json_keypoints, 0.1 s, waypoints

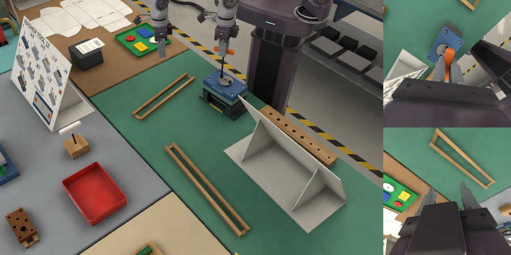R 394 -283 1030, 0 1 -100, 76 65 0, 60. L 351 -17 1109, 0 0 -100, -97 -24 0, 15. Base. Camera 1384 559 1974, -55 -39 -74, -57 82 0
{"right": {"points": [393.3, -283.8, 1150.1, 363.1, -309.4, 1029.9, 423.9, -256.9, 1030.3]}, "left": {"points": [350.7, -17.2, 1228.9, 333.7, -21.5, 1108.9, 367.8, -13.0, 1108.9]}, "base": [0.0, 0.0, 0.000]}

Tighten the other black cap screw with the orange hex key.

{"right": {"points": [394.0, -283.3, 1150.0, 363.2, -309.5, 1030.0, 424.0, -256.9, 1029.9]}, "left": {"points": [349.4, -15.4, 1222.9, 339.7, -17.9, 1102.9, 359.4, -13.2, 1102.9]}, "base": [0.0, 0.1, 0.000]}
